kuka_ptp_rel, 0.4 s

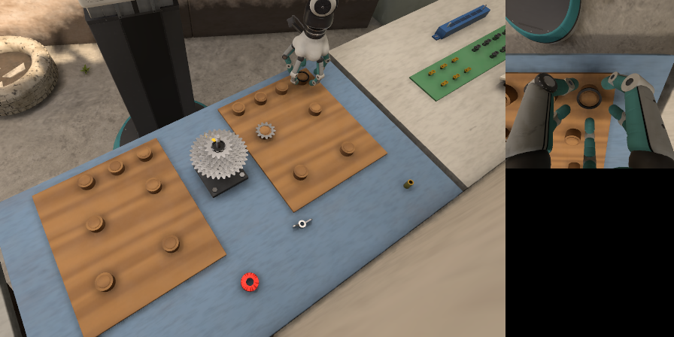R joints -61 51 102 0 26 12, 309 455 37, 0 0 -100, 65 76 0, 68, tips 0 -41 147, 41 -13 146, 25 34 146, -25 34 147, -40 -13 147. Torso joints 805. Base. Camera 942 21 770, -43 20 -88, 33 94 5

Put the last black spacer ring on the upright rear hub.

PTP_REL {A1 0.05, A2 1.20, A3 -0.39, A4 0.01, A5 -0.82, A6 -0.06}
GRIP(44.5)
SET_thumb({thumb_x 0.0, thumb_y 8.2, thumb_z 0.0})
SET_index({index_x -9.4, index_y 3.1, index_z 0.1})
SET_middle({middle_x -3.9, middle_y -5.4, middle_z 0.0})
SET_ring({ring_x 4.4, ring_y -5.4, ring_z 0.0})
SET_little({little_x 7.9, little_y 2.6, little_z 0.1})
